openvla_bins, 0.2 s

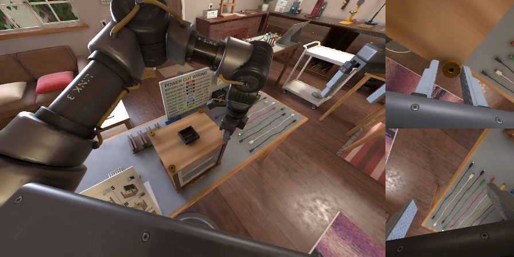R 450 -95 368, 0 64 77, -98 -16 13, 110. L 140 26 517, 0 64 77, 57 -63 53, 35. Base. Head 12 50. Camera 1453, 0 -64 -77

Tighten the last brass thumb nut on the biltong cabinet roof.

128 128 128 128 128 128 255 128 128 128 128 127 127 81 128 128 128 128 128
